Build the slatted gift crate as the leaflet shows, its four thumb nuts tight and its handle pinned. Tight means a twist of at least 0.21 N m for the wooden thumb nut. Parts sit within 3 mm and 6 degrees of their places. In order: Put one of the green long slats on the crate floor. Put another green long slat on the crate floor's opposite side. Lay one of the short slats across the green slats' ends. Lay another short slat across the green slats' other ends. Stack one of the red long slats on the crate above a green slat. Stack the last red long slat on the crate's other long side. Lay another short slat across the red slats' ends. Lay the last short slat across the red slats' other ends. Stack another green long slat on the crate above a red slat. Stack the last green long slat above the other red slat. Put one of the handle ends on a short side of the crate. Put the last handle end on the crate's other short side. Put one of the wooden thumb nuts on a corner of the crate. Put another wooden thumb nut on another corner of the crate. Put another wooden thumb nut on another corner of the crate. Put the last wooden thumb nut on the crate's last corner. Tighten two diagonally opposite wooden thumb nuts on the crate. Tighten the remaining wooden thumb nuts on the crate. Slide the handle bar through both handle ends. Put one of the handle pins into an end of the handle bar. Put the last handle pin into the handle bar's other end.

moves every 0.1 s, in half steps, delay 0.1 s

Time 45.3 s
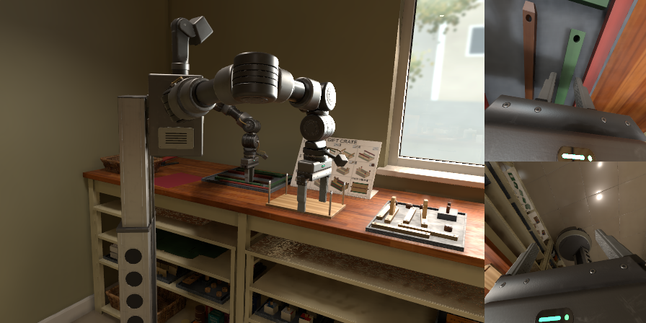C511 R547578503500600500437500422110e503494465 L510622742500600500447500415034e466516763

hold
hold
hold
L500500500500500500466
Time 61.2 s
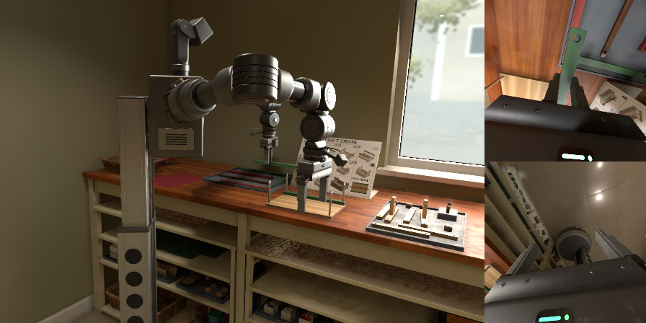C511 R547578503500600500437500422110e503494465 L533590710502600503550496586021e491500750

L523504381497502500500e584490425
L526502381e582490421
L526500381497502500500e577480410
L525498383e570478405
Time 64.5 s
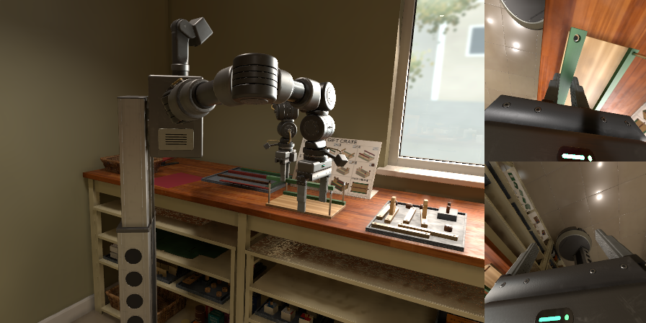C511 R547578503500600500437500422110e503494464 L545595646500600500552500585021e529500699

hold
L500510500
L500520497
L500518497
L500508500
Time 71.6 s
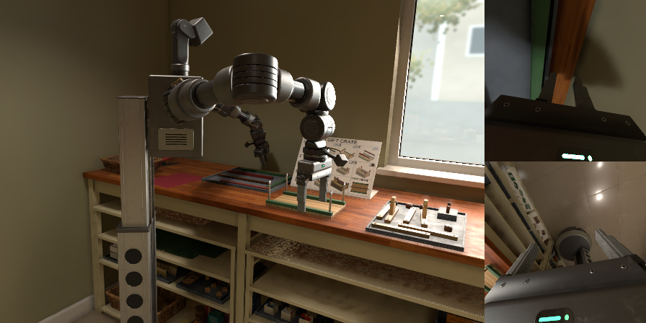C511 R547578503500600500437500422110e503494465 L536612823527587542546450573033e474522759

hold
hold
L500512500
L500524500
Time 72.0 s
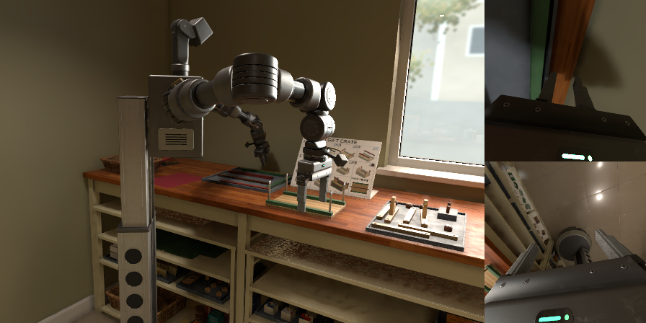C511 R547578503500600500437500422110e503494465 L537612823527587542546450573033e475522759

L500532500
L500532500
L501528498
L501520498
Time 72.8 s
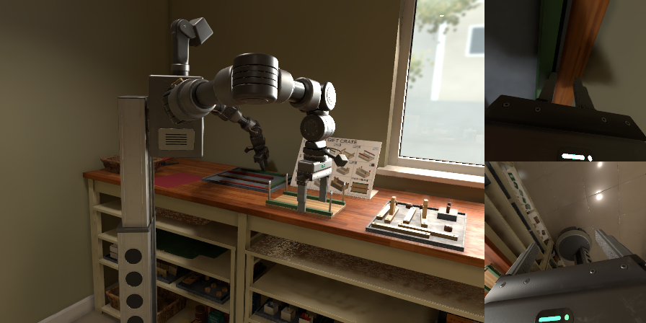C511 R547578503500600500437500422110e503494465 L536620821527587542546450573033e476527757

L481504472
L480506466
L477506464
L476504461
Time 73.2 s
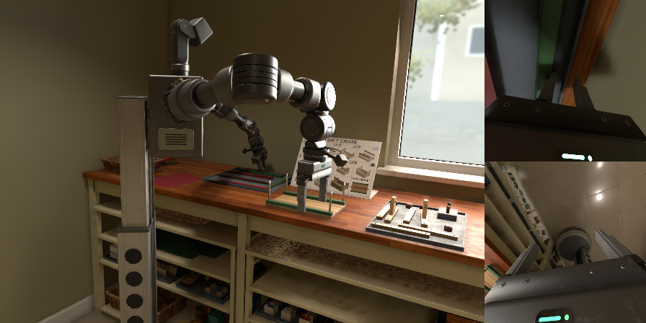C511 R547578503500600500437500422110e503494465 L533621815527586543546450573033e470524760

L480502463
L482502467
L490500480
hold
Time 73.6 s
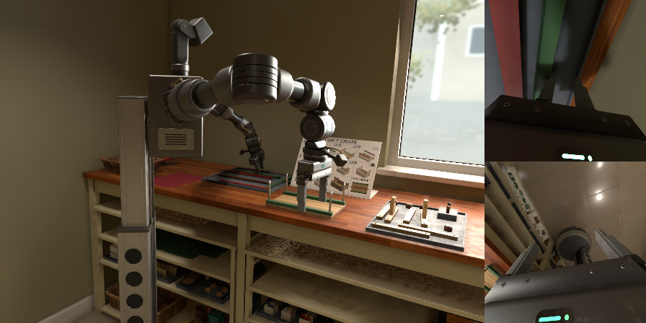C511 R547578503500600500437500422110e503494465 L528621808527586543546450573033e464522763

hold
L500502500
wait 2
L500482493499504502500
L501464481496512502500
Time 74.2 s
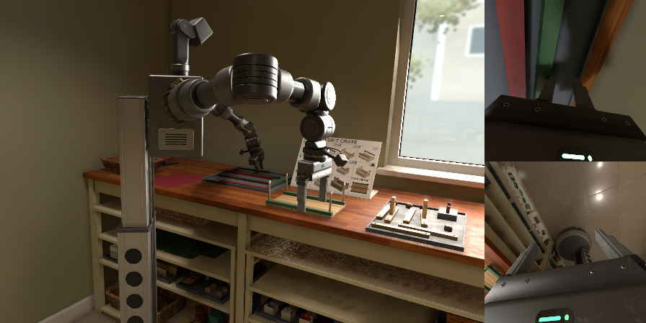C511 R547578503500600500437500422110e503494465 L528621808527587542546450573033e463522763

L501442451494530505500
L498436420489548509500
L496432396486562512500
L494436385486568517500
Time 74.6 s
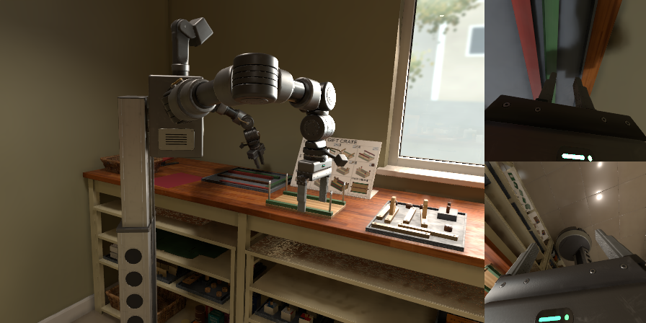C511 R547578503500600500437500422110e503494465 L528610797531590531564456563033e455517765

L496442379489572519500
L499448378489572522500
Re500502500 L497450384492570521500e514478498
L494450388494570523500e527476497
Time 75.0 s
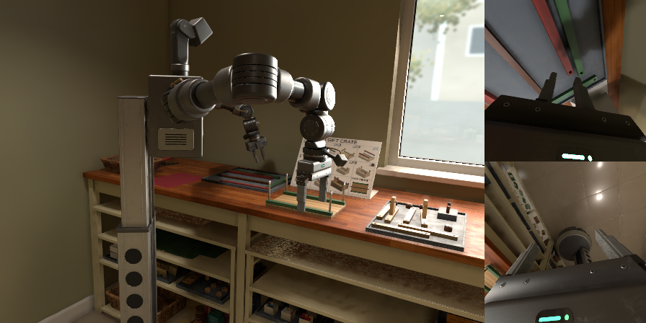C511 R547578503500600500437500422110e503494465 L527599774529595510591469529033e449513766

L493446389496572522500e537472492
L492444388498572523500
L496442386503572524500
L498446386505570523500e576454480
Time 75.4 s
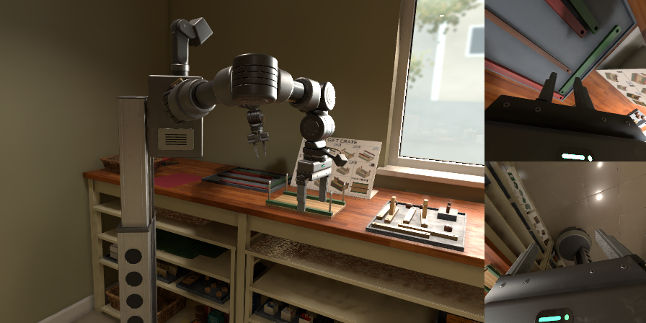C511 R547578503500600500437500422110e503495464 L526590756519598499598481490033e455508765

L499452388506568522500e584440472
L495456400506562519500e574430469
L492468425507546515500e557438472
L492478453506530509500e538454478
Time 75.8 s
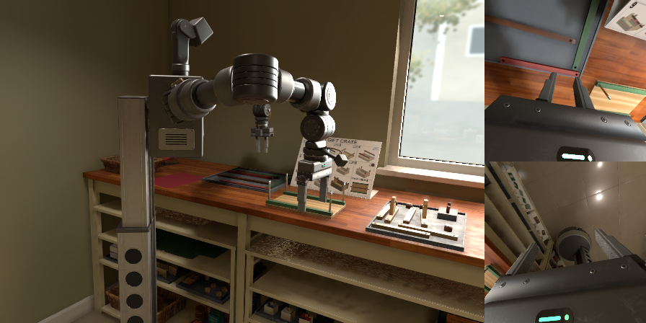C511 R547578503500600500437500422110e503494464 L525580733503600498583496444033e469498761

L494490478502516504500
hold
L500502500499502502500
hold
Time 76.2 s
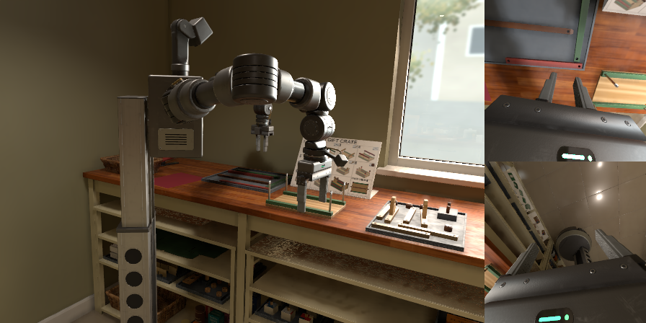C511 R547578503500600500437500422110e503494464 L524578729501600500577500436033e474493758

hold
B499500496
B495500487
B489500473
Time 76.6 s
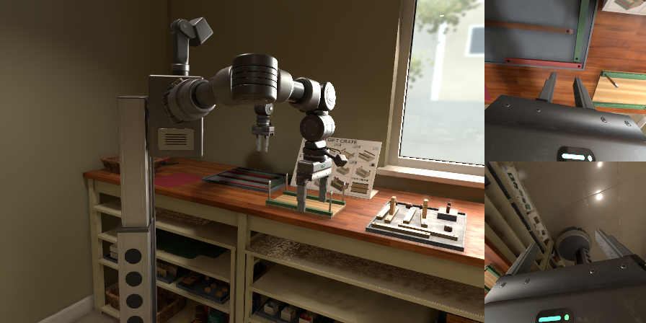C511 R547578502500600500436500423110e503494464 L525578728500600500576500435033e475492757

R495498497 B484501459
L496496495 B479501445
B475501435
R495500497 L500496496 B471502429
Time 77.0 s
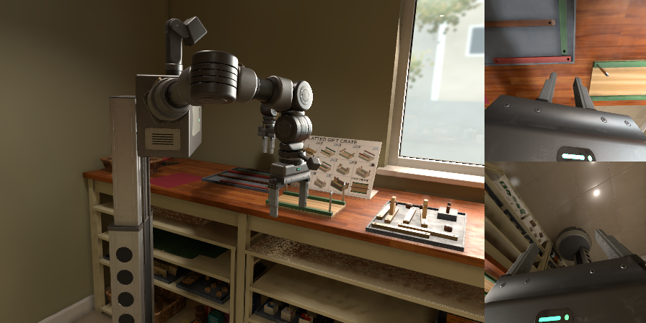C511 R525578488500600500427500432110e481494457 L533578714500600500567500426033e485493751

B470502424
B469502422
L497500501 B470502425
R500500500 B471502428
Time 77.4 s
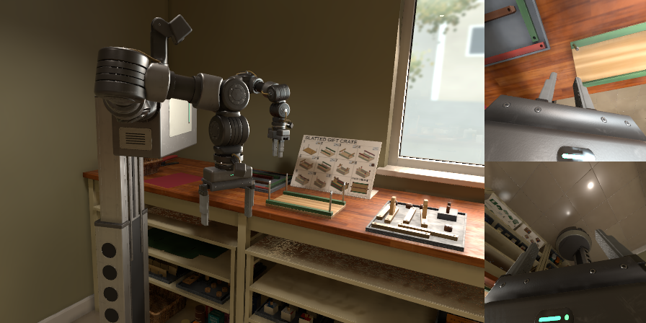C511 R484578469500600500414500449110e435495449 L542578688500600500550500413033e503492735

R500500500 B474502436
B478501445
R504500503 L502502502 B483501458
L504502504 B489501471
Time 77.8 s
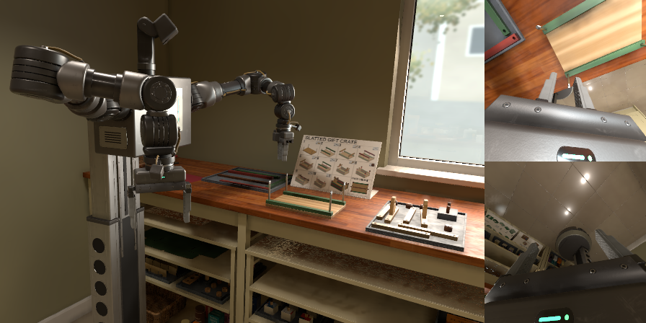C511 R448578461501600500406501465110e394495450 L544577666500600500533500406033e515492718

R508500503 L504504504 B494500485
R508500502 L504502504 B502500495
B512500498
B524500495
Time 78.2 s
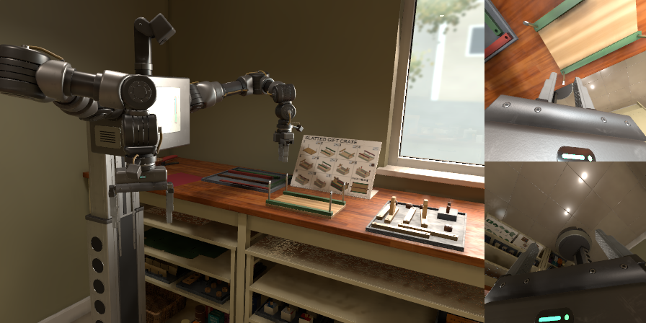C511 R441578460501600500405501469110e383495452 L544578662500600500529500404033e518492714

B534500492
B545500490
R506504494 B554500488
L504502498 B561499487
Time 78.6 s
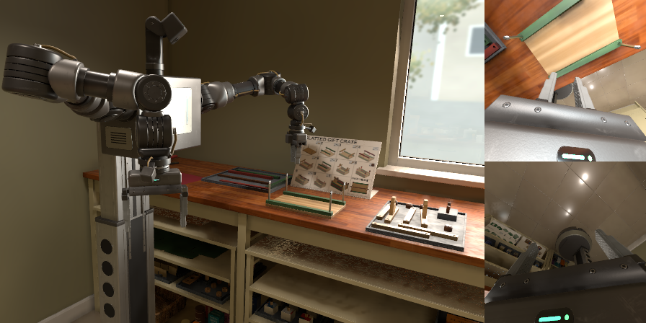C511 R452578452501600500404501471110e392495446 L560577652500600500527500404033e531492706

B565499486
B569499485
B570499487
B569499486
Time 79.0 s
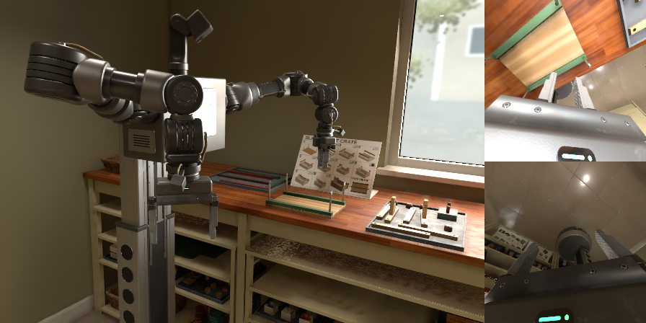C511 R468578439500600500403500474110e410495434 L582578635500600500524500403033e559493688

B568499486
B563499487
B556500489
B547500491
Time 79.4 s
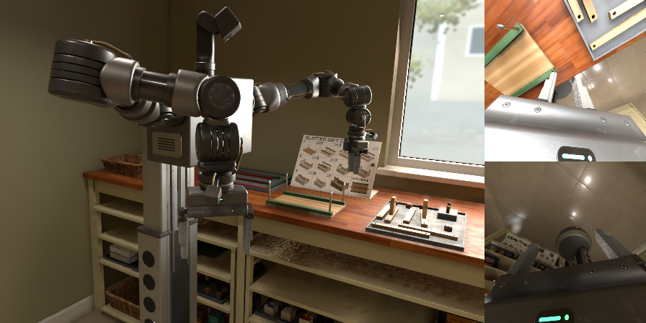C511 R488578421500600500402500479110e427495420 L611578611500600500520500402033e586492668

B538500492
B527500493
B516500496
hold
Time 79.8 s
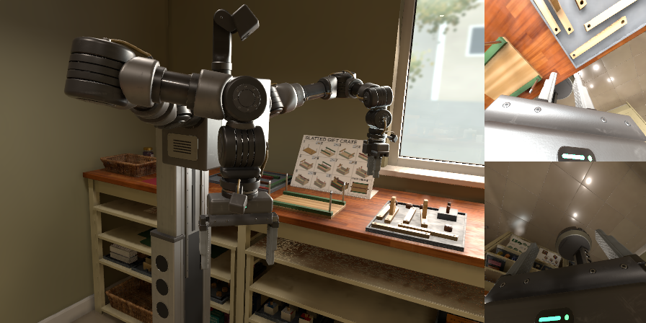C511 R497578412500600500402500481110e437494412 L624578600500600500518500402033e602492656

hold
hold
hold
hold
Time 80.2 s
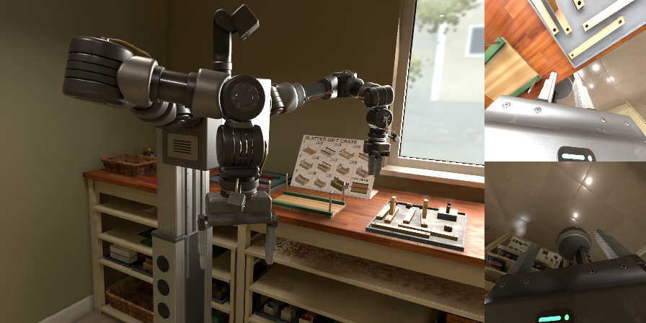C511 R496578412500600500402500481110e438495411 L623578600500600500517500402033e604492654

hold
hold
hold
hold
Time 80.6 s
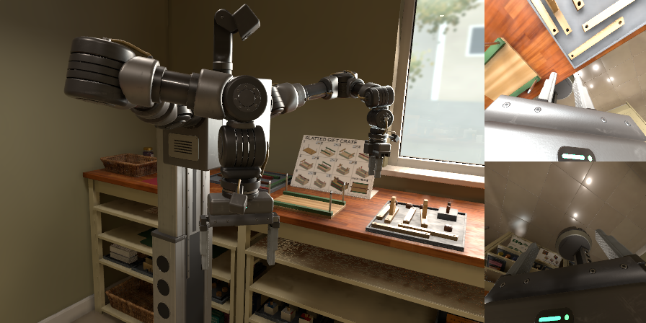C511 R497578412500600500402500481110e438495411 L624578600500600500518500402033e603493655

B500500501
B500500505
B501500511
B501500518
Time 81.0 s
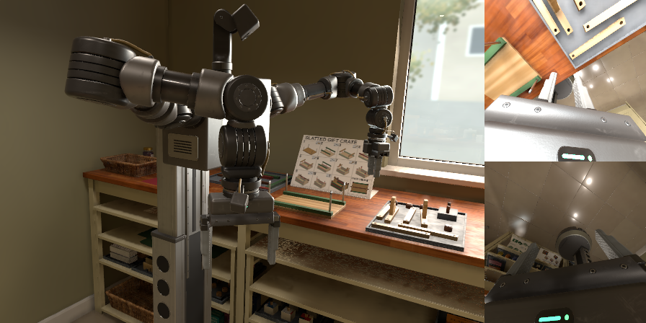C511 R497578412500600500402500480110e439495411 L624578601500600500518500402033e603492655

B502500525
R502498502 L500500504 B502500532
B503500539
B503500545
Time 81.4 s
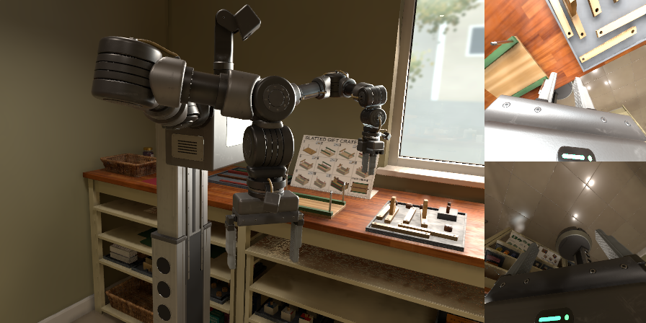C511 R510578415500600500404500472110e450495409 L621578613500600500526500403033e597493664

R502500502 B503500550
L500500502 B504500555
L498500502 B504500562
B504500566
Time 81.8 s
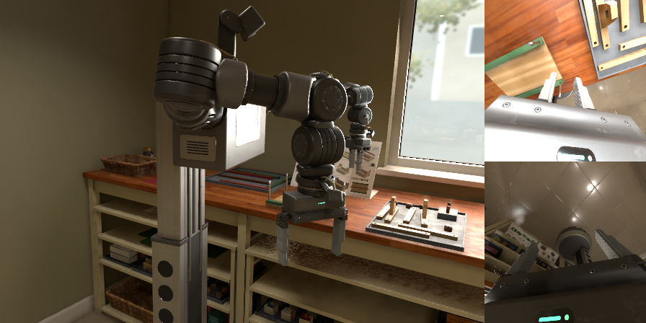C511 R531578421500600500408500460110e474494407 L615578631500600500538500408033e583493680

B505500571
B505500574
R502500501 L499500502 B505500579
B505500582
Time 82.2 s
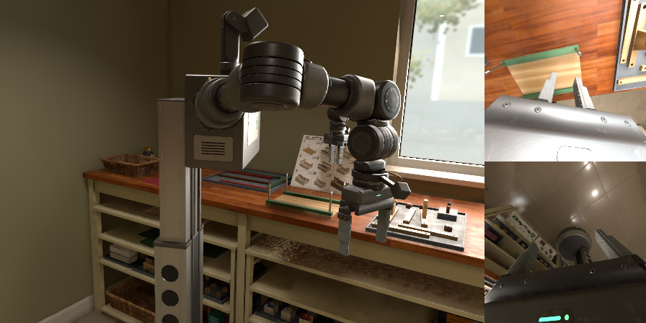C511 R565578437500600500420500441110e508494410 L599578662500600500558500419033e560493700

B506500585
B506500586
B506501588
B506501589
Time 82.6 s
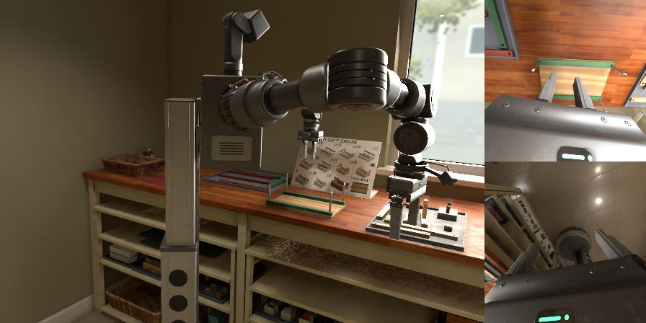C511 R596578463500600500437500423110e547494423 L574578689500600500576500435033e528493716

B506501588
B506501588
B506501589
B506501588
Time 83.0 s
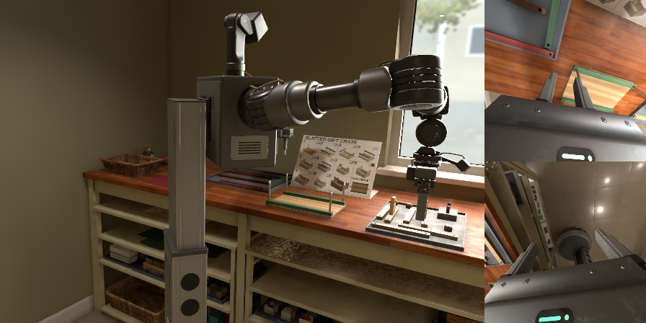C511 R621578498500600500458500409110e583494446 L541578710500600500590500457033e490493725

B506501584
B505501582
B505501581
B505501576
